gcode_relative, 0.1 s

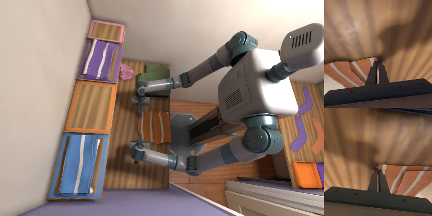R 555 -38 19, -4 47 -88, -100 1 5, 4. L 544 152 19, -5 -47 -88, 100 0 -5, 7. Base. Camera 584 338 1202, -16 -35 -92, -98 -1 17

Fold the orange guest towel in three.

T1 G91 G1 X3.0 Y-1.0 Z1.6 A0.0 B-0.4 C0.0 S0.0
T2 G91 G1 X4.2 Y-1.1 Z1.6 A0.0 B-0.3 C0.0 S6.9
